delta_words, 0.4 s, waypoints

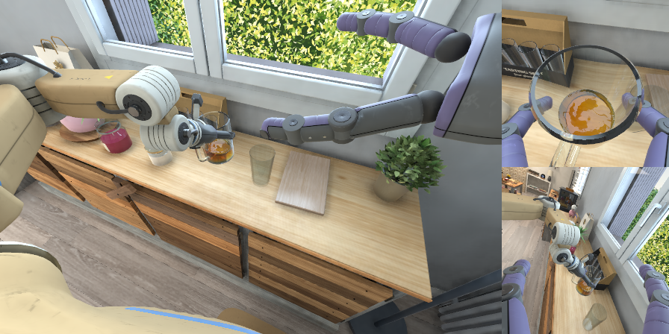R 62 80 198, -75 20 62, 54 -34 77, 126, tips 0 -74 146, 0 74 147. L -107 376 487, 19 60 77, 98 -4 -20, 86, tips 0 53 146, 0 -49 147. Camera 592, 0 73 69, 100 0 0

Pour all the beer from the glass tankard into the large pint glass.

R right 1 near 1 L right 79 up 49 near 37 cw 6 tipright 1 close 14t500471497i500544490
